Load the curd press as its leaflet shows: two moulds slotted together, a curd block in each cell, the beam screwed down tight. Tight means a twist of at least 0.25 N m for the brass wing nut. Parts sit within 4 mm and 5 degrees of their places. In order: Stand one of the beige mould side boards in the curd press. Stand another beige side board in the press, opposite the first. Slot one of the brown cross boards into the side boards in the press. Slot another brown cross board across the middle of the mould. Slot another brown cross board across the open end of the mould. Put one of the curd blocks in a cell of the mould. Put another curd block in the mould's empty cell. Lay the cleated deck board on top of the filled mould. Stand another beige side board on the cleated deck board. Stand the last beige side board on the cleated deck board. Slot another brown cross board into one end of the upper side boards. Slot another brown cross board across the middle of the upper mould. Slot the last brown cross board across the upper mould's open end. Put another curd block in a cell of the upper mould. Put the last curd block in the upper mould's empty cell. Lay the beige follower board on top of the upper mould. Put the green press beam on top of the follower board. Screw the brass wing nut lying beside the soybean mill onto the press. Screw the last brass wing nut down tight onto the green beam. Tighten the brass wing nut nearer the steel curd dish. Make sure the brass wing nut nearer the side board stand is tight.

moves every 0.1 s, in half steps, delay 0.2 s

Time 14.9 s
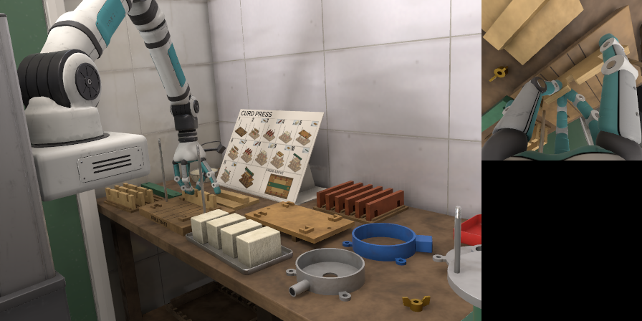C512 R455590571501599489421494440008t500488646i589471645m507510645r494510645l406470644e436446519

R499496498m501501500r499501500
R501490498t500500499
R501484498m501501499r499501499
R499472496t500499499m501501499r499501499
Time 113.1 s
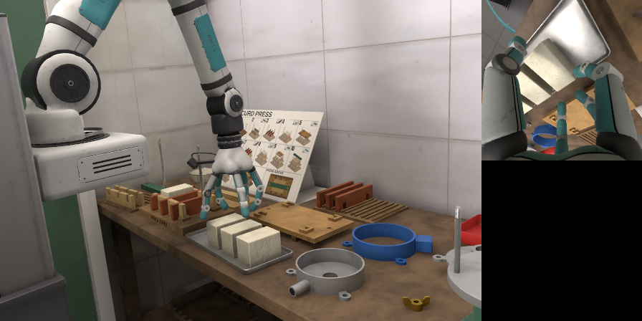C512 R489584505503600495588500548092t500409646i541487647m519527648r478531648l389464630e455428483

Rr503495500
hold
R499502498
R499512498
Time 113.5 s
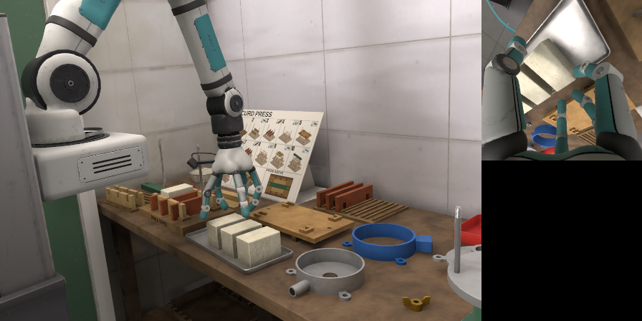C512 R489584505503600495588500548081t500409646i541487647m515521647r482524647l389464630e455428483

R497524497
R497530497
R499528498
R501516498
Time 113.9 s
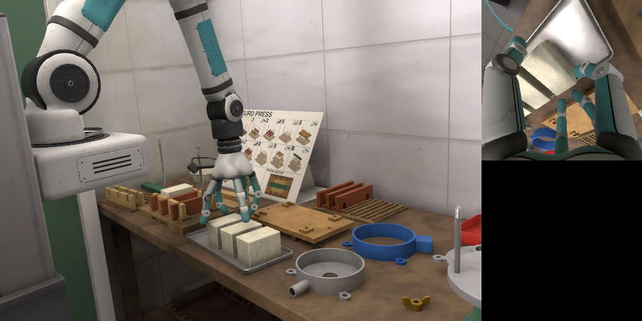C512 R489587505503600495588500548080t500409646i541487647m514520647r483523647l389464630e457430485

hold
hold
R499498498t500507501m498496500r503497500
Rt500511503
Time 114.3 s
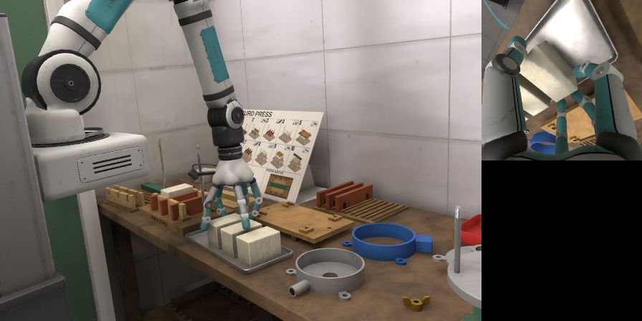C512 R489591505503600495588500548080t500409646i541487647m514520647r483523647l389464630e460433487

Rt500511502m497496500r503497500
Rt500513502m497497500r502496500
Rt500515503r502496500
Rt500519503m498496500r502496500
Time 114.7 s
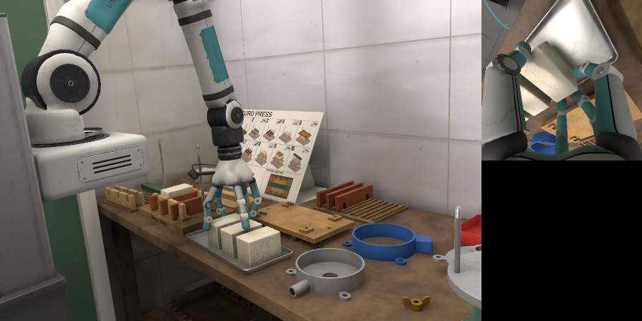C512 R489591504503600495588500548071t500417647i541487647m513518648r486521647l389464630e460433487

Rt500520502m500495500r501495500
Rt500520502m501493499r500494500
Rt500520502m502490498r498493500
Rt500520501r497492500
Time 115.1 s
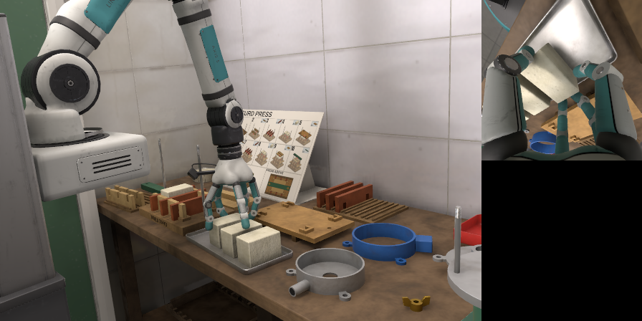C512 R489591504503600495588500548070t500424648i541487647m512522650r485524650l389464630e459433487

hold
hold
R501486498
R501466498
R499438498499498502500
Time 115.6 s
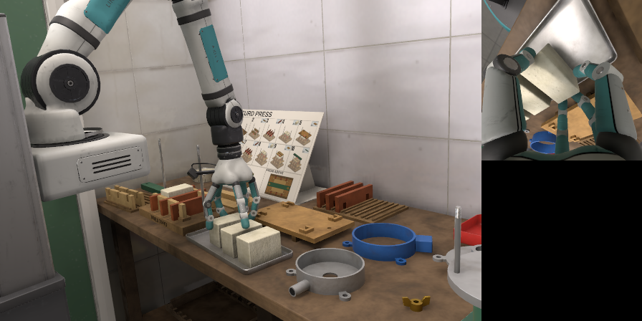C512 R488591504503600495588500548071t500425648i541487647m513523650r484525652l389464630e459432487

R494414498499494502500
R484402504500482500500
R472400511499470502500
R455406518499448504500
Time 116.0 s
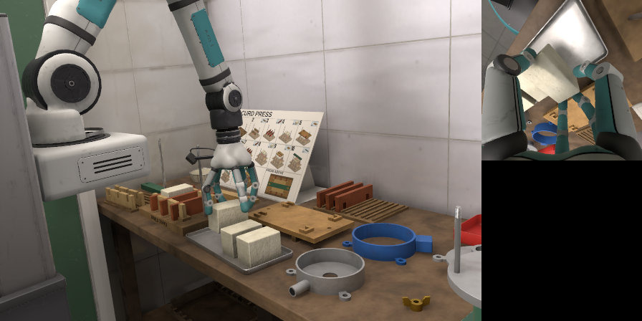C512 R489581505502600495587500549071t500427648i541487647m513524651r484526652l389464630e450425480

R440416527497428503500
R427436531497412503500
R417456534497402503500
R415472536496398505500
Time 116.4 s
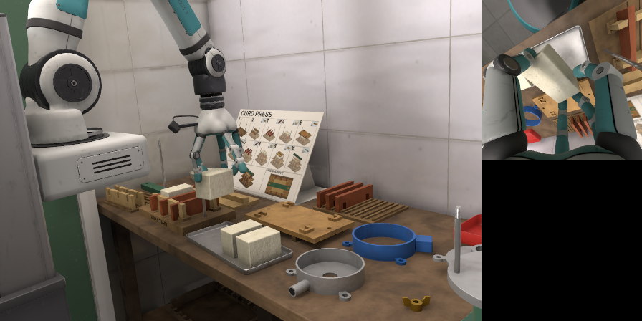C512 R479559509503600495563501578071t500427648i541487647m513524651r484526652l389464630e431416469

R415484536496398505500
R414492538496398505500
R414496538496398505500
R416498538495398503500
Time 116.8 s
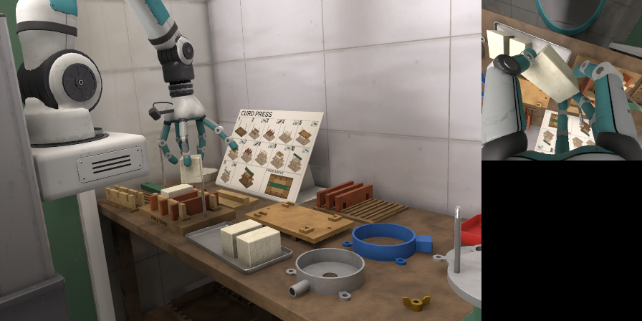C512 R461552517505600496492505600071t500427648i541487647m513524651r484526652l389464630e421413463

R421500537495400503500
R437502538494406505500
R455508539496412505500
R478514541497418503500
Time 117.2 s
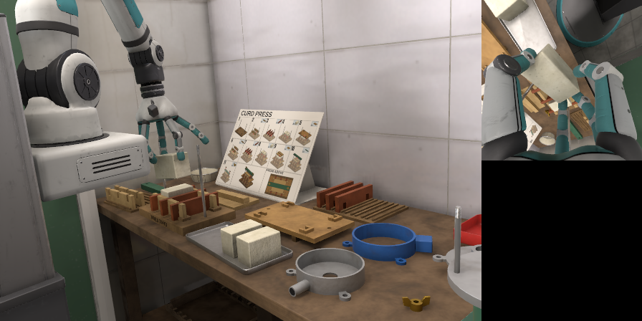C512 R443552525507600496425508566072t500427648i541487647m513524651r484526652l389464630e418413463

R497520545497422503500
R522530554495416503500
R542542562495410503500
R548552558496420501500
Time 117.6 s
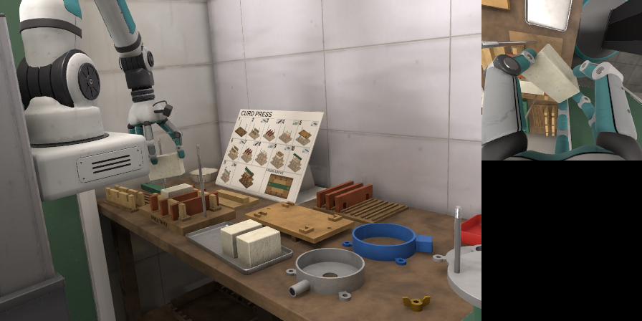C512 R437555535506600496401507508072t500427648i541487647m513524651r484526652l389464630e419415472

R542556548498436499500
R526548526498460499500
R510534507500484500500
R501516498502496499500
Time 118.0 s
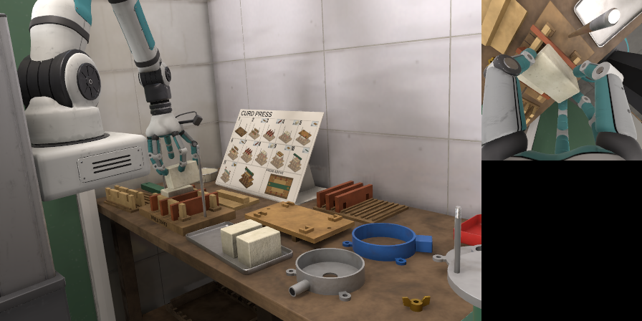C512 R446566547507600496413504451072t500427648i541487647m513524651r483526652l389464630e425422491

hold
R501498498
hold
hold
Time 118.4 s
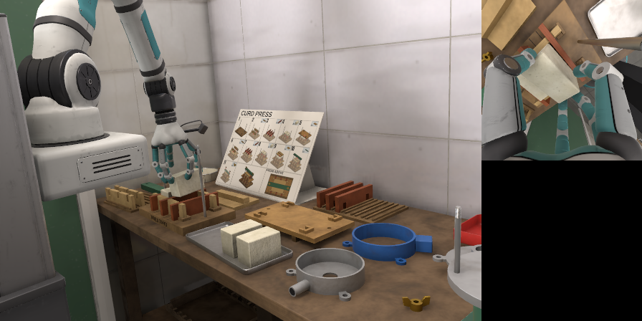C512 R447571549507600496417504445072t500427648i541487647m513524651r483526652l389464630e427424496

R502498499499502502500
R506500502
R506506502498502501500
R501510498
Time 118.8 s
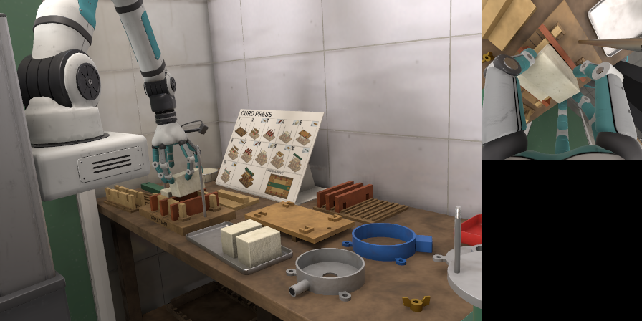C512 R447572549507600496417504445072t500427648i541487647m513524651r483526652l389464630e427425496

R493508496
R488502497
R492500498502500501500
R499500498503500503500
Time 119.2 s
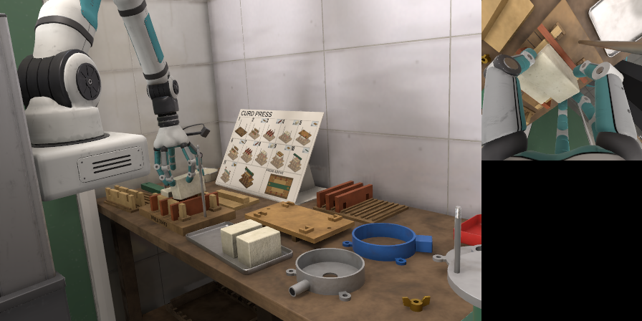C512 R448574549506600495416502446072t500427648i541487647m513524651r483526652l389464630e428426498

R506506495504500509500
R510510495507498512500
R512516493507498512500
R512520493505500512500
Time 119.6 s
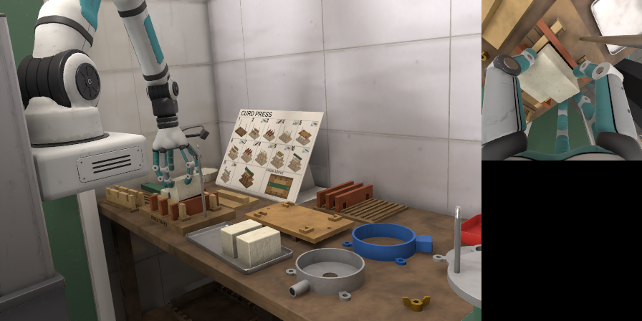C512 R446575549504600496416501446072t500427648i541487647m513524651r483526652l389464630e429427499

R507524496504502507500
R503526497503500503500
R501522496
R501516496502500501500
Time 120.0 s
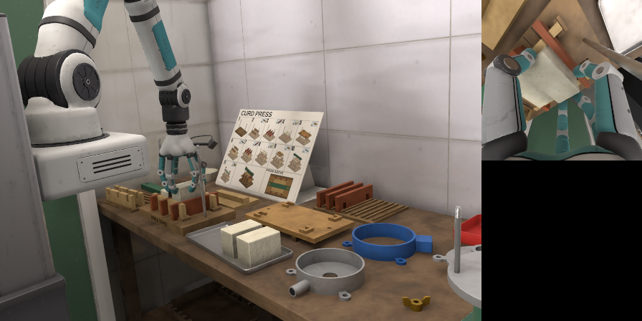C512 R449580549494600500416495445072t500427648i541487647m513524651r483526652l389464630e434429501

R501508496
hold
R499498498500500500500t500516501m501490498
Rt500515501
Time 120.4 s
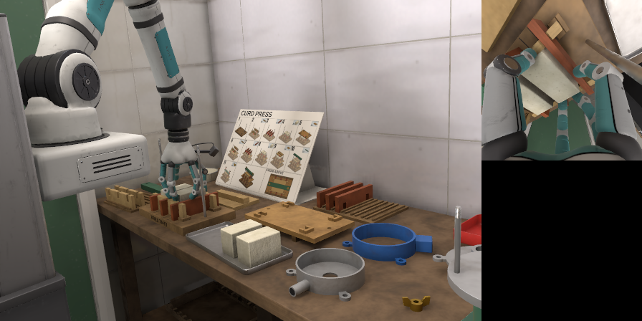C512 R449584549493600501416495445072t500427648i541487647m513524651r483526652l389464630e435432504

Rt500513501
Rt500498500m503505501r496505501
Rt500495500m504503500r497503500
Rt500495500
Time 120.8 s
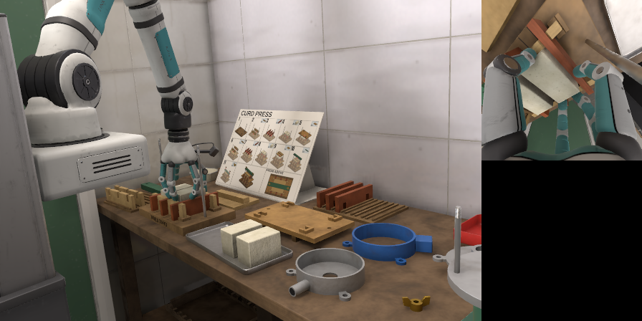C512 R449584549493600501417494445072t500427648i541487647m513524651r483526652l389464630e435432504

R501500496t500495499m505502499r497503499
Rt500495499m505502499r497504499
Rt500496500m504503500
R499500498t500497500m503505500r496506500
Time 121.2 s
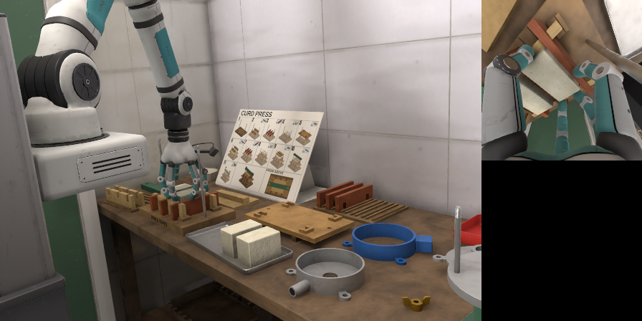C512 R449584549493600501417495445081t500421648i541487647m517527651r480529652l389464630e435432504

Rt500497500m502506500
Rt500496500m501507500r497505500
Rt500496500m500508500
Rt500495499m501509500
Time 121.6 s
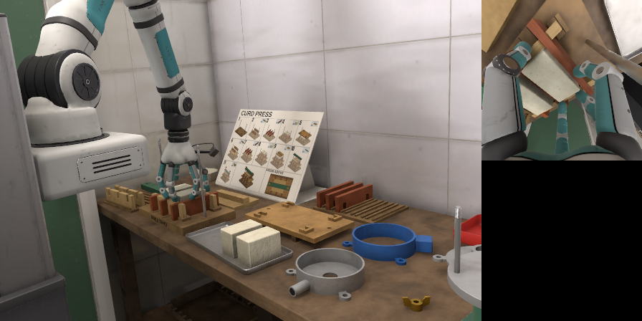C512 R449585549493600501417495445092t500416647i541487647m520530650r476535652l389464630e435432504

Rt500494498m503508501
Rt500493498m505504500r499500499
Rt500496499m505499499r497503499
R501496498t500501500m505499499
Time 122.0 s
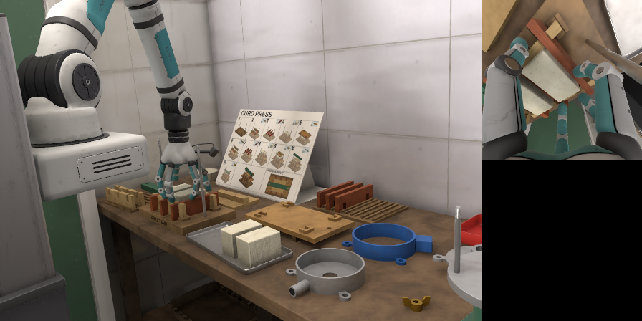C512 R449585549493600501416495445104t500410646i541487647m521539650r474538652l389464630e435432504

R501484498m504499499r497503499
R501470498t500503501m502500499r497503499
R499452496r497503499
R499436496t500502500m500499498r497502498
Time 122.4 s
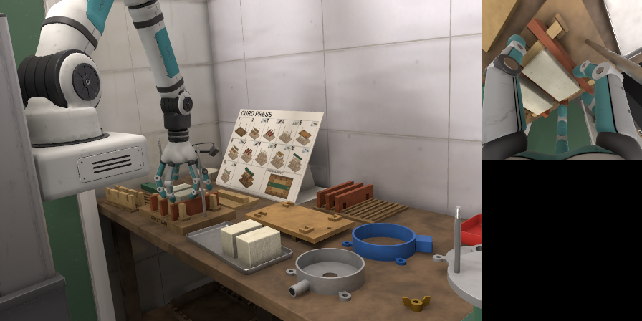C512 R449584549493600501417495445110t500407646i541487647m526539650r472540651l389464630e435431503

R501428498t500501500
R500426500m499499499r500500499
R501424498m499499499r501498499
R499424498r502498499
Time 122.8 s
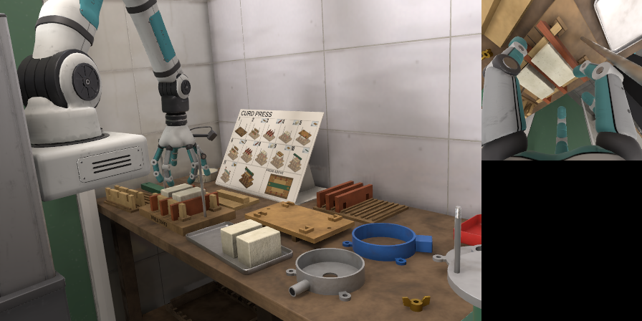C512 R449571548493600501416495445110t500410646i541487647m527538648r469543649l389464630e431424494

R499426498
R501426498r502498499
R501430498
R501436498
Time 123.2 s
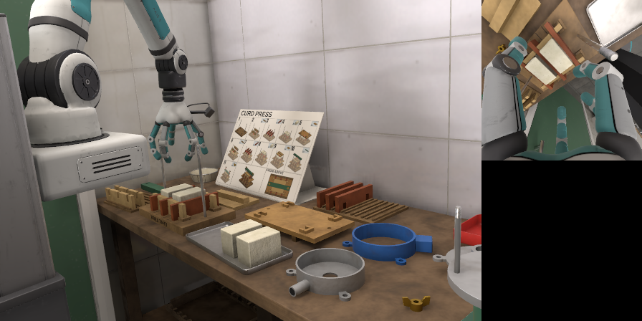C512 R449555549493600501416495445108t500410646i541487647m526537647r470541648l389464630e426418482

R501460498
hold
R501498498
hold
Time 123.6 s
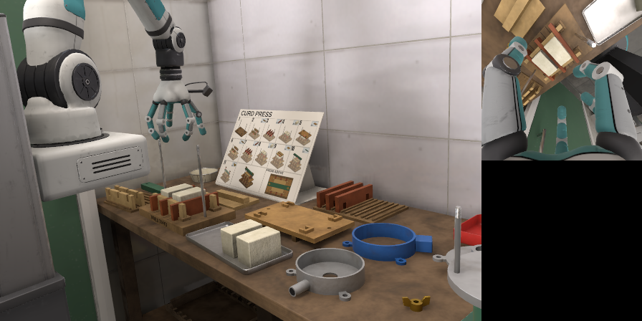C512 R449542549494600501416495445107t500410646i541487647m526537647r471540647l389464630e423416474

Rt500499500i507498500m505506500r495507500
Ri510497501m506508501r494508500
Rt500499500i510497501m506508501r494508500
Rt500498500i510497501m506508501r494508500
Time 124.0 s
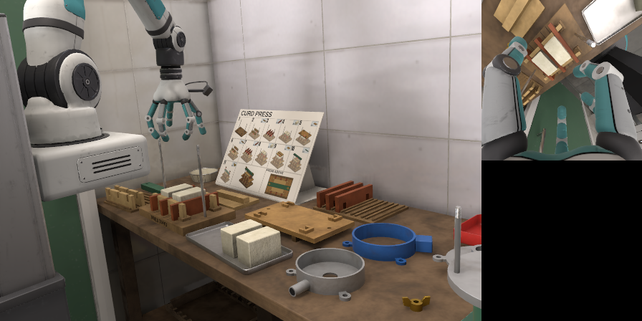C512 R449542549493600501416495445108t500410646i542486647m527538647r471541647l389464630e423416474

Rt500498500i510497500m506509500r494508500
Rt500497499i510497500m506509500r494508499
Ri510497500m506509499r494508499
Rt500499500i510497499m506508499
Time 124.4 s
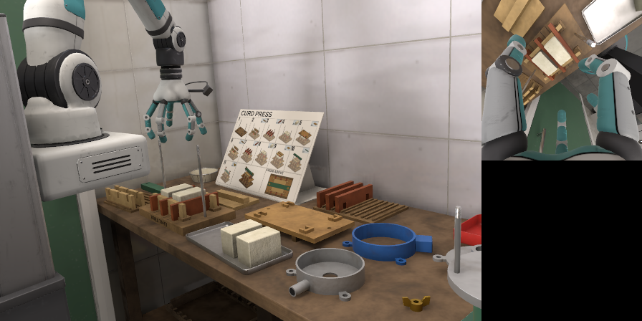C512 R449542549493600501416495445127t500407646i554482648m535548648r463551647l389464630e423416474

Rt500501500i510496499m506508499r497504500
Ri510496498r498503500
Rt500502500i510497498m504505499r498503500
Rt500502500i510497498r498503500
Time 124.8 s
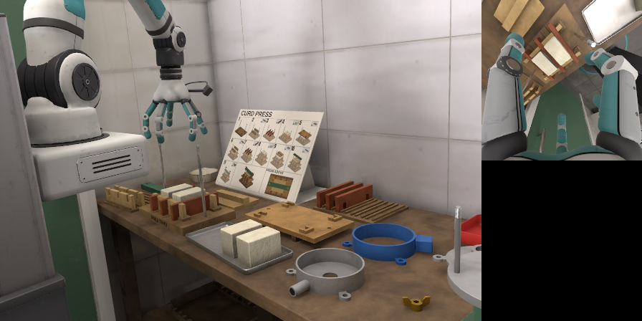C512 R449542549493600501416495445142t500405645i565479647m541557647r458558646l389464630e423416474

Ri510497497m502503500r498503500
R503498497500502500500i510497497m502502500
R518500503500518500500i510497497m502502500r498502500
R537502509498538499500i510497496m502502500r498502500
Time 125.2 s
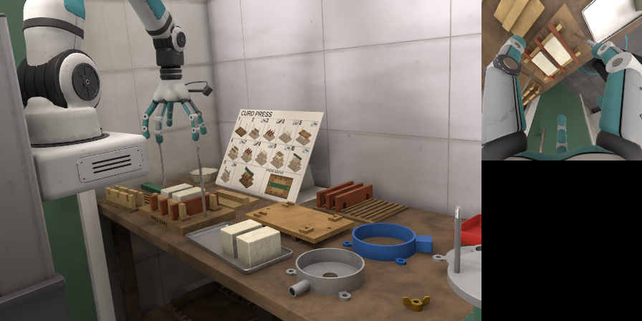C512 R449542549493600501416495445148t500408646i578475645m546563646r455562647l389464630e423416474

R563508514496562501500i510497496m502502500r498502500
R583514516494582500500i509497495m501502500r498503500
R592522506494592498500i509497495m501502500
R590532491495596496500i507497496m501502500r498503500
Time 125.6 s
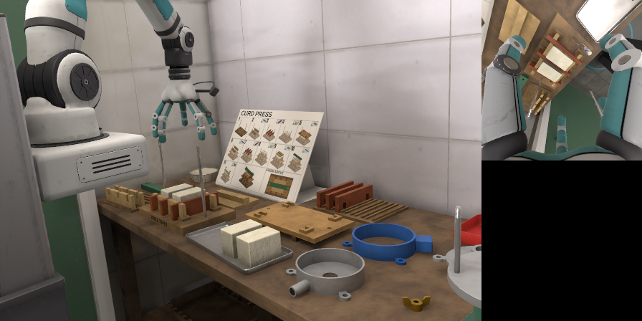C512 R454543550493600501407494463152t500409645i588472641m548565646r453564647l389464630e427417478

R588546469495598496500m502502500r498503500
R586556454495598496500i503499499m502502500
R586558448497598497500i503499499m502503500r498503500
R584560445497600497500i503499499m502503499r498503499
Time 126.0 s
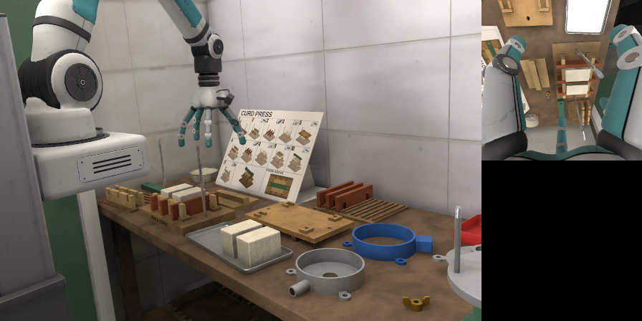C512 R476550549495600500409495541157t500409646i599468636m550568646r450568646l389464630e436421485

R584560445497600497500i503499499m502503499r498503499
R584560445497598497500i503499498m502503499r497503499
R584560445497598497500i504499498r498503499
R584560447497598497500m502502499r498503499
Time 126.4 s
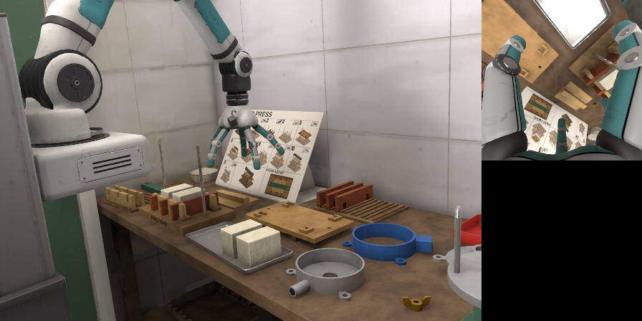C512 R495564538496600501462498593158t500408645i603466635m552572646r448572646l389464630e449427488

R584560447497598495500i503499498m502502499r498503499
R582560447497596495500i503499498
R574554453499586498500i503499498m501502500
R562546459499572498500m501502500
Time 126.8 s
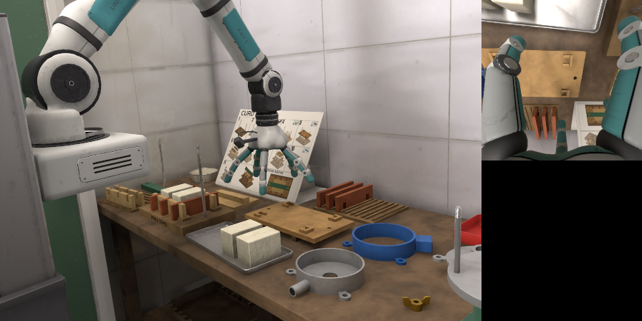C512 R514578527498600500535500594158t500408645i607465632m555574645r445575645l389464630e463436488

R539536474499548498500i503499498
R517528486501522498500i503499498
R506514495501508498500
hold
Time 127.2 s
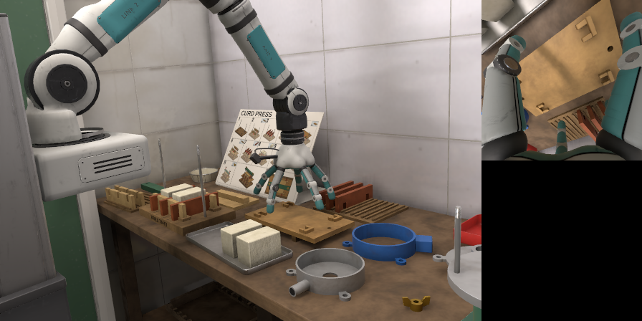C512 R527588519499600500578501562158t500409645i610464631m556577644r444577644l389464630e474445487

R498498499
hold
hold
hold
